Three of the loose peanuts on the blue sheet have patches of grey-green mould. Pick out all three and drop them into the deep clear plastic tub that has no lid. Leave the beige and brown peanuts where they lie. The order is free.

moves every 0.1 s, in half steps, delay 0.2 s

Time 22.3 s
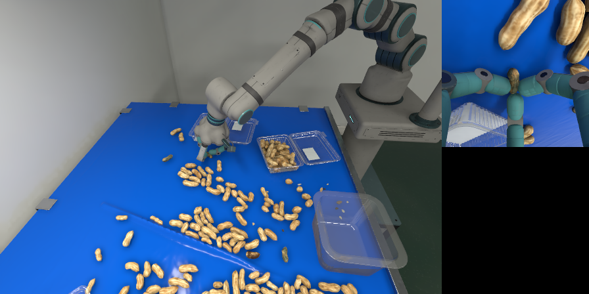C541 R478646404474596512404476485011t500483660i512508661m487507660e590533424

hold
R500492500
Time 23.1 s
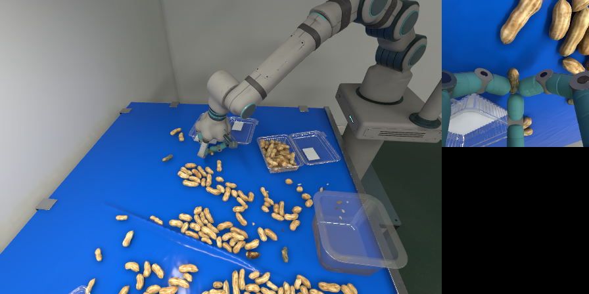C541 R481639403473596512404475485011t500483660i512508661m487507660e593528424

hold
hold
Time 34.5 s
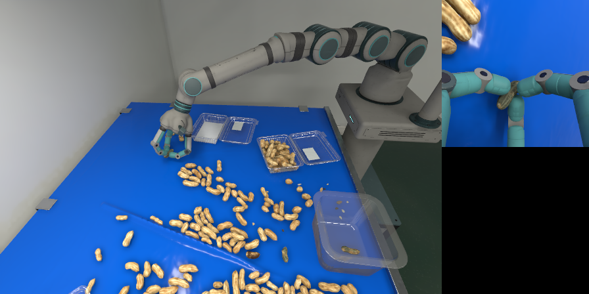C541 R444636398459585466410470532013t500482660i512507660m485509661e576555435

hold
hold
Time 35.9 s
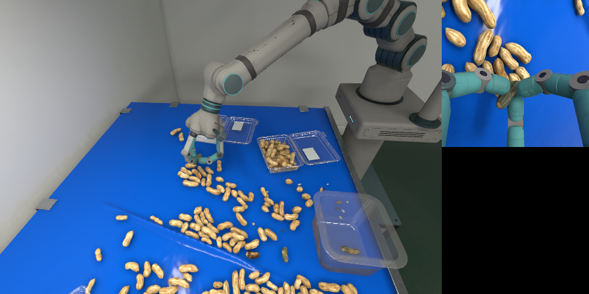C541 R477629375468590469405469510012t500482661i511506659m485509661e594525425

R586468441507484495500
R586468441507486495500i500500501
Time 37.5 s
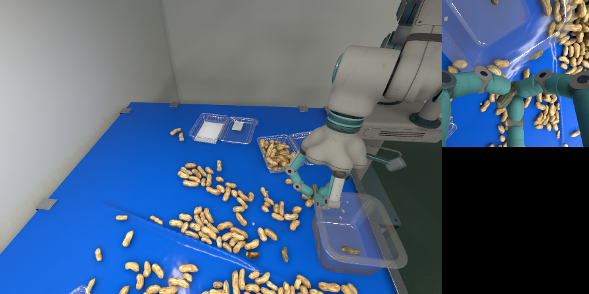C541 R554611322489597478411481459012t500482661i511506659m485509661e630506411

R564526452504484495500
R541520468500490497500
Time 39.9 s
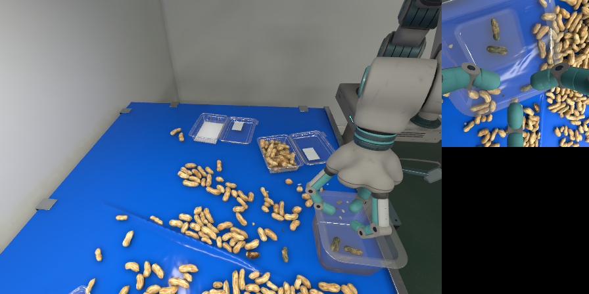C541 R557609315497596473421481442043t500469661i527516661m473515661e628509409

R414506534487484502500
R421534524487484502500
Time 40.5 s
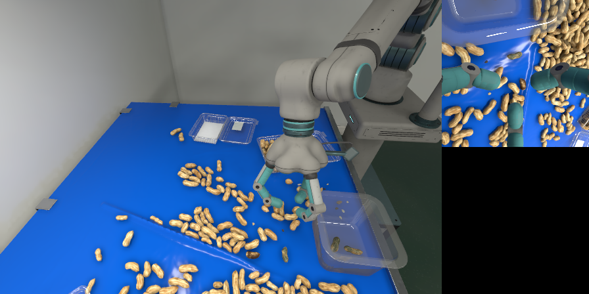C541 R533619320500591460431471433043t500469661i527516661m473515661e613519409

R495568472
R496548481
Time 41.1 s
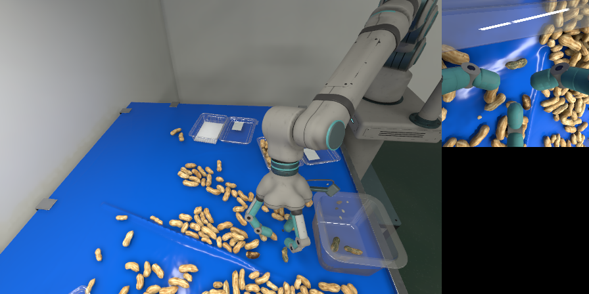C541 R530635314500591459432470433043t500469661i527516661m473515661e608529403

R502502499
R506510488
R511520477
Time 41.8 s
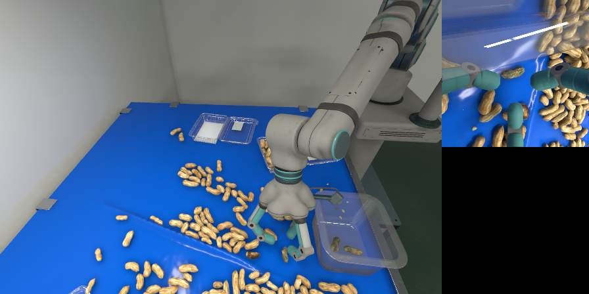C541 R532640310500591459432470433043t500469661i527516661m473515661e608534399

R501516487
R501512494
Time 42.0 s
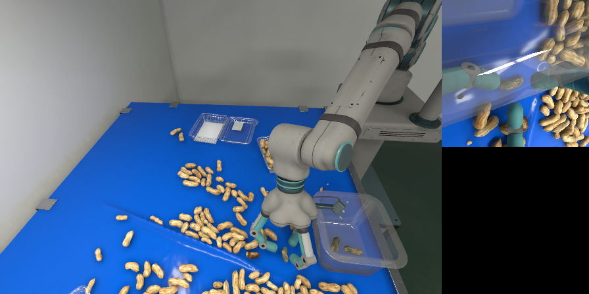C541 R533644307500591459432470433043t500469661i527516661m473515661e608536398

R502510499
hold
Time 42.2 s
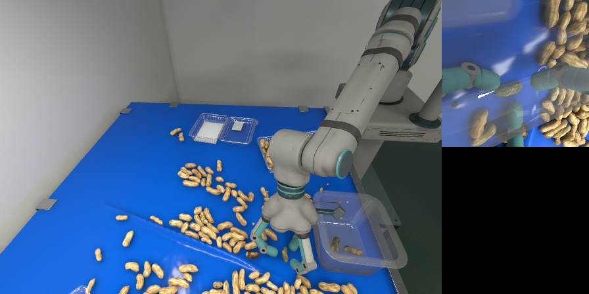C541 R533645306500591459432470433043t500469660i527516661m473515661e608537397

Rt500502501i496498500m504498500
R502508499
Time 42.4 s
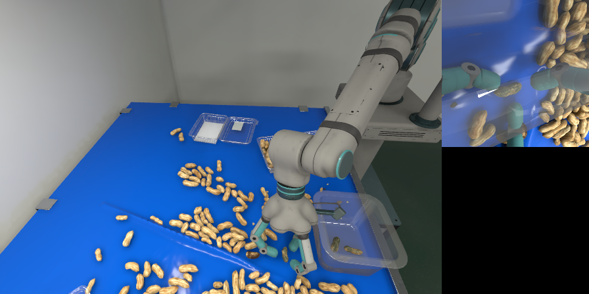C541 R533645306501591459432471433043t500469660i527516661m473515661e608537397

Ri496498500m504498500
Rt500505500i496497500m504498500
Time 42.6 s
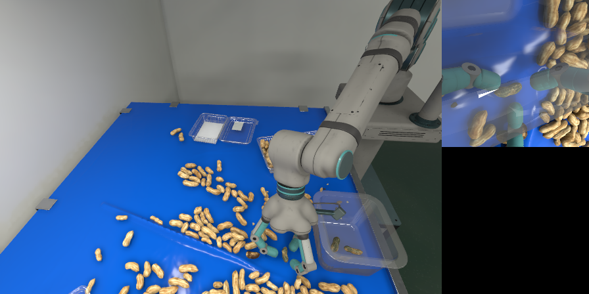C541 R533645306501591460432471433038t500470661i524514661m475514661e608537397

Rt500505500i496497500m504498500
Rt500505500i496497500m504498500
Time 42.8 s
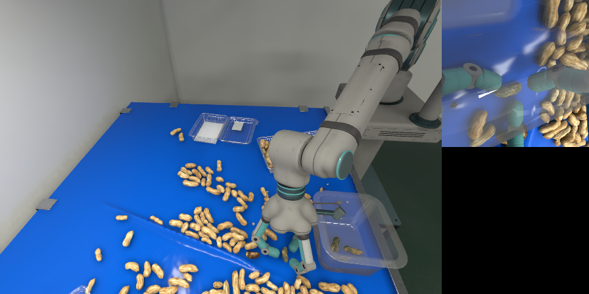C541 R533645306501591460432471433035t500472661i523513661m477513661e608538397

Rt500504500i496498500m504497500
Rt500504500i496498500m504497500
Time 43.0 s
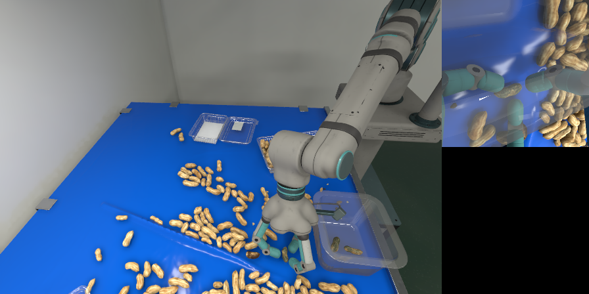C541 R533645306501591459432471433028t500475660i520511661m479512661e608538397

Rt500504500i496498500m504497500
Rt500504501i496498500m505498500
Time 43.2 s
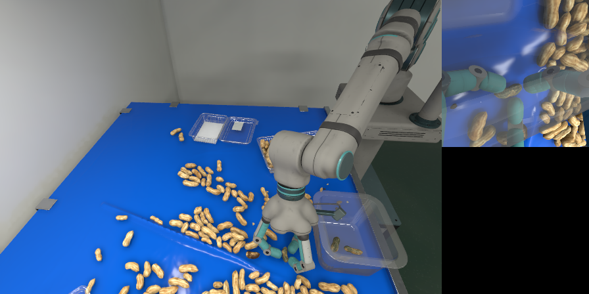C541 R533645306501591459432471433023t500478660i518510661m481510661e608538397

Rt500504501i496498500m505498500
Rt500504501i496498500m505498500
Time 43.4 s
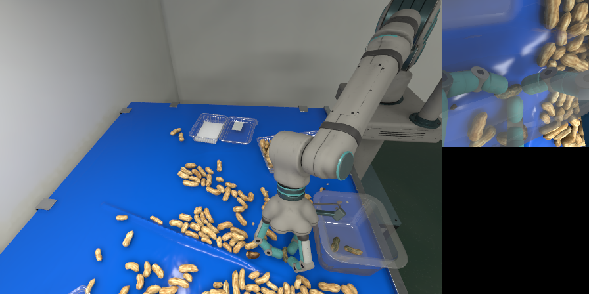C541 R533645306500591459432471433018t500480660i516509661m484509661e608538397

Rt500505500i496497500m505497500
Rt500500499i496497500m500499500
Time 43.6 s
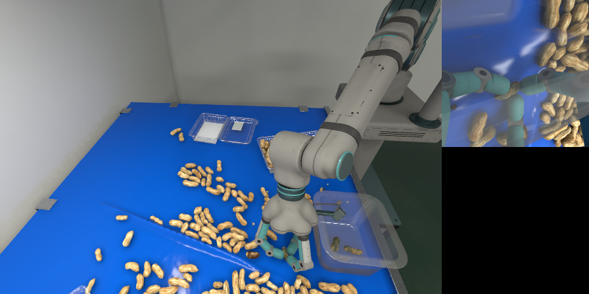C541 R533646306500591459432470433013t500483661i513508661m487508661e608538397

Rt500499499i496497500
Rt500503498i498499498m503497497
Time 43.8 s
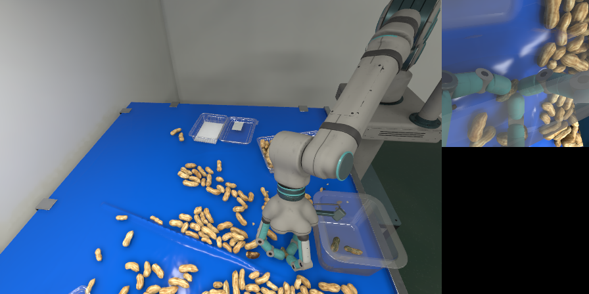C541 R533646306500591459432470433011t500483662i512507661m488508662e608537397

Rt500505498i496498496m506496496
hold
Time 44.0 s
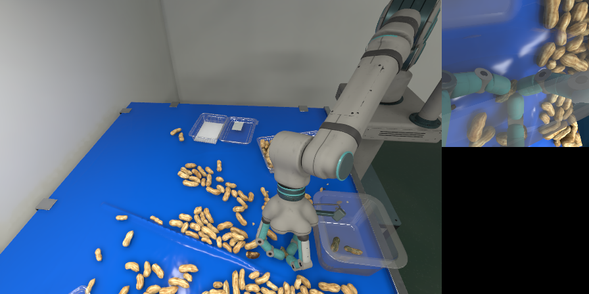C541 R533646306500591459432470433010t500482661i510506662m487508662e608537397

hold
R500494500i498499498
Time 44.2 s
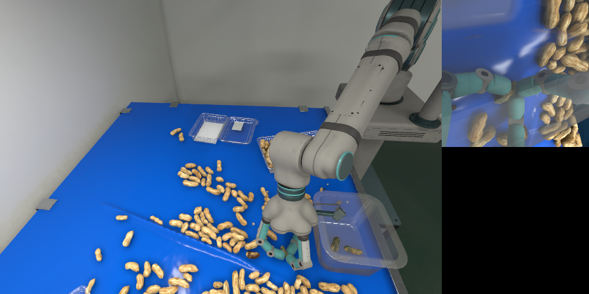C541 R533646306500591459432470433009t500483661i510506660m489508661e608537397

R500486503
R501474504
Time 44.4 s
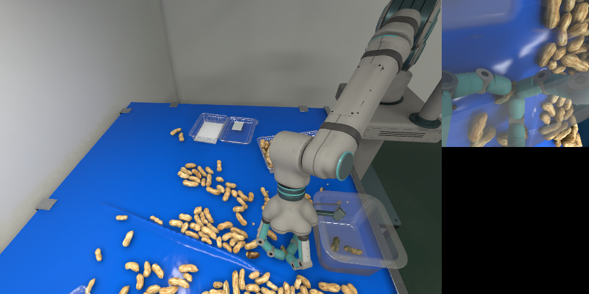C541 R533645306500591459432470433008t500484661i510505659m489508662e608537397

R500464507i500500501m503495497
R500456510t500503498i501501502m502496497
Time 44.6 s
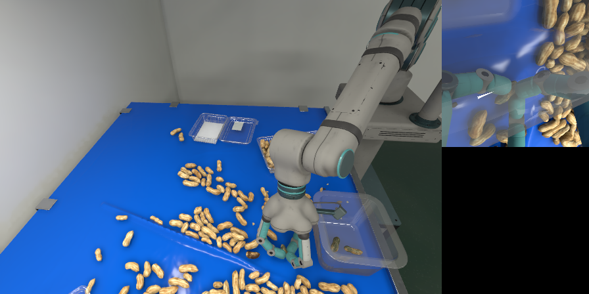C541 R534643306500591459432470433008t500484661i509505658m489508662e608536398

R500458510m502495497
R499472506
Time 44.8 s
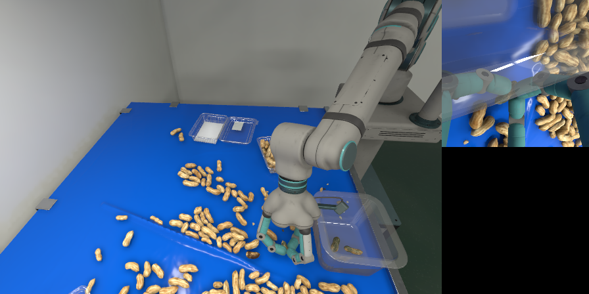C541 R533638307500591459432470434008t500484662i509505659m489508662e609533399

hold
hold
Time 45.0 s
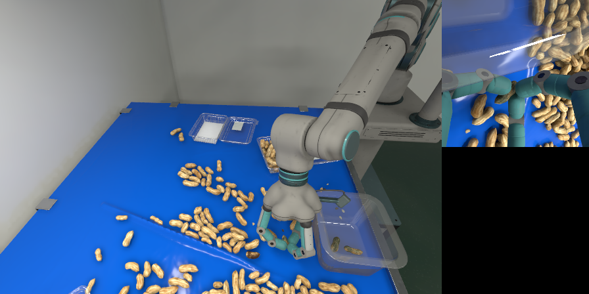C541 R533635308500591459432470434008t500484662i510506660m489508662e610531400

Ri501500500
R500494500
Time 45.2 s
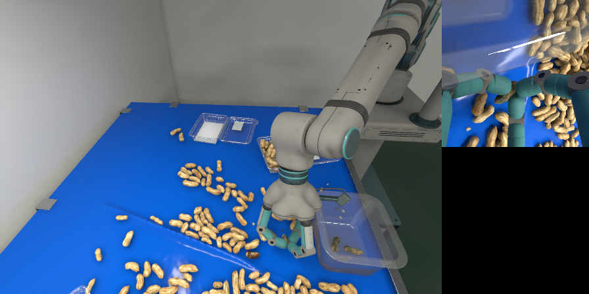C541 R533635308500591459432470433009t500484662i510506660m489508662e610531400

R493476505503500500500i499499499m502496497
R485454510504500499500
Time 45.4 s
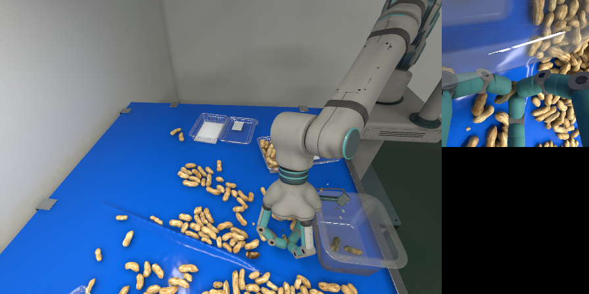C541 R533635308500591459432470433009t500484661i511506660m489508662e610531400

R492428516507500500500
R510412517510500500500
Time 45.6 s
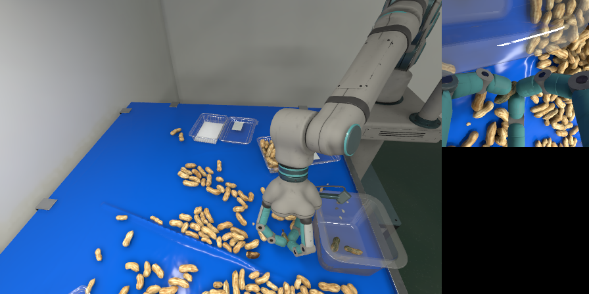C541 R532630309500592460432471433009t500484661i511506660m489508662e610530401

R543418509510500500500
R574442501512500499500
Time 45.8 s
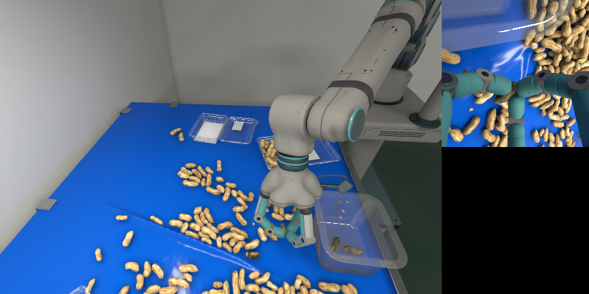C541 R533620311500593463432473432009t500484661i511506660m489508662e612525403

R597468495512500499500t500504497m502495497
R609488494512500499500i498499498
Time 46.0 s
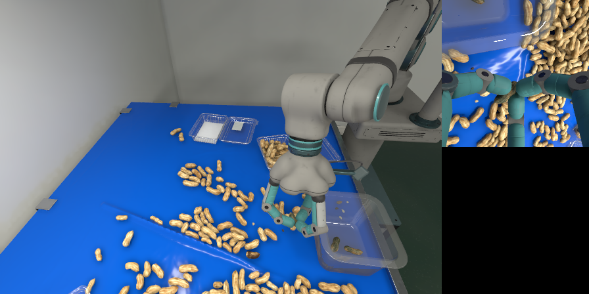C541 R540614312500594467432476431009t500484661i511506660m489508662e617519404

R609508494513498501500m503495496
R600518495513498501500i499499499m502496497
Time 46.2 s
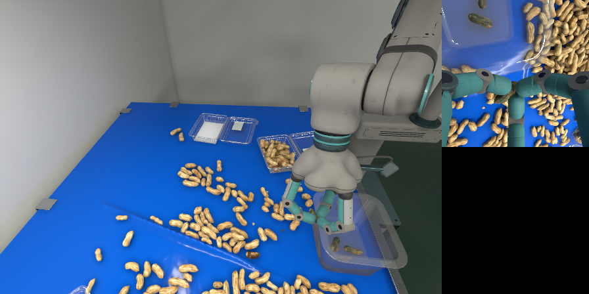C541 R552612311500595470431478431009t500484661i510506660m489508662e624514405

R576524500512500499500
R550520504509500499500t500503498
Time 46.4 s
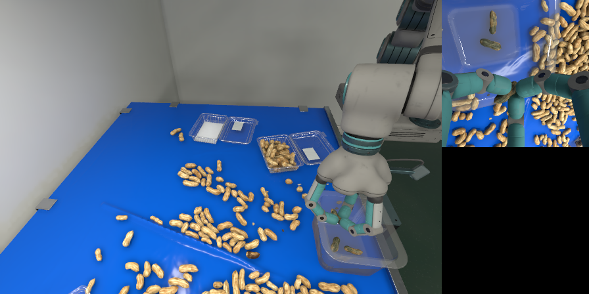C541 R563615311499597475432481429008t500484661i510506659m488508662e629511405

R523514505506500498500
hold
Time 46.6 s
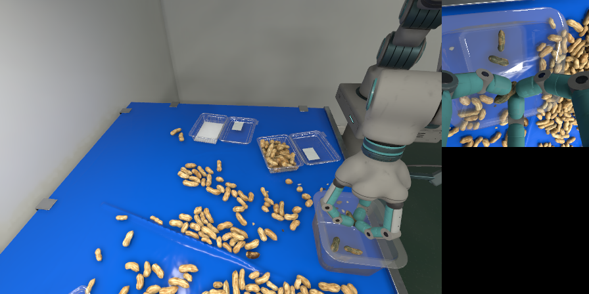C541 R569617311499598478432484428009t500484661i510506659m488508662e632511405

hold
hold
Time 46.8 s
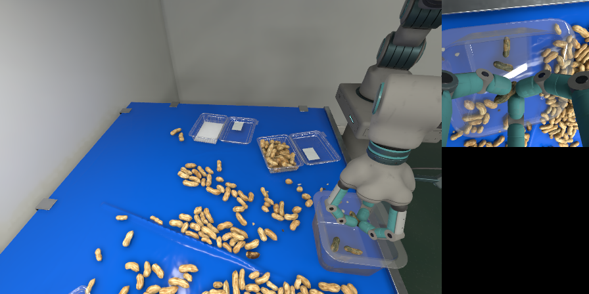C541 R570618312500598479432485429009t500484661i510506659m488508662e632511405

Rm502497498
Rt500501499m501499499
Rt500499500i501501500m499501500
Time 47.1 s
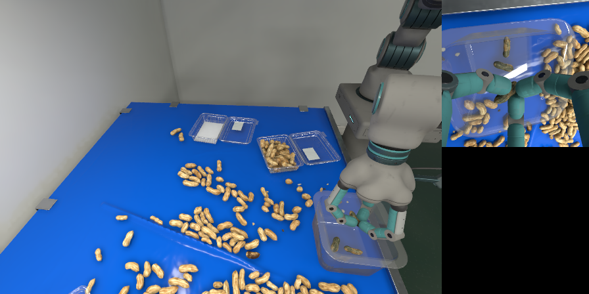C541 R569617312500598479432485428009t500484661i510506659m488508662e632511405

Rt500496500i503502500m497502500
Rt500494500i505503500m495503500
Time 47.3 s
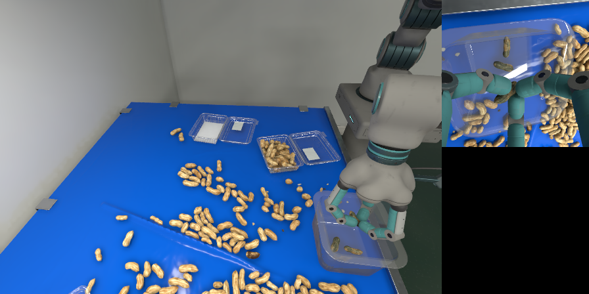C541 R569617312500598479432485428009t500483661i510506659m488508662e632511405

Rt500484500i515509501m485508499
Ri516509501m485507499
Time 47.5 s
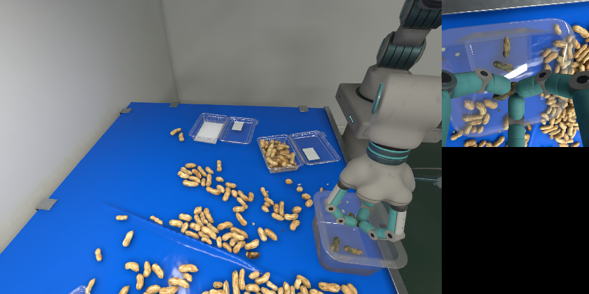C541 R569617312500598479432485428014t500480661i512507659m486510661e632511405

hold
hold
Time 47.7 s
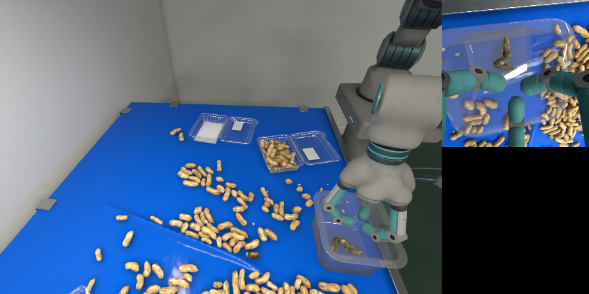C541 R569617312500598479432485428036t500470661i522512660m477514661e632511405

hold
Ri501501501
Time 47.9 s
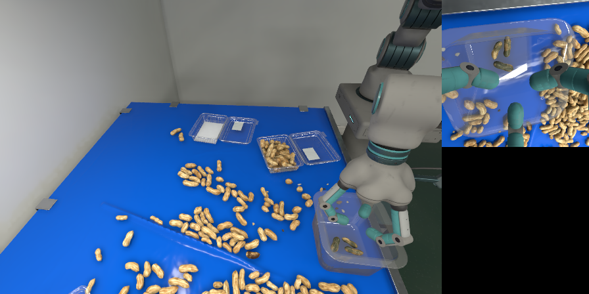C541 R569617312500598479432485428046t500467661i528516660m472516660e632511405

hold
Rt500501499
